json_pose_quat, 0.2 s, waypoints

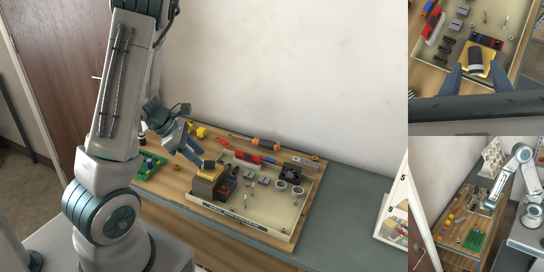R 410 26 135, 32 -56 -76, -87 -49 0, 43. Base. Camera -158 -390 702, 67 47 -57, 56 -83 -2
{"arm": {"position": [0.410, 0.026, 0.135], "rotation": [0.175, 0.811, -0.473, 0.297], "gripper": 0.043}, "base": [0.000, 0.000, 0.000]}

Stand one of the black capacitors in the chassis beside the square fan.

{"arm": {"position": [0.409, 0.030, 0.133], "rotation": [0.211, 0.784, -0.458, 0.361]}}
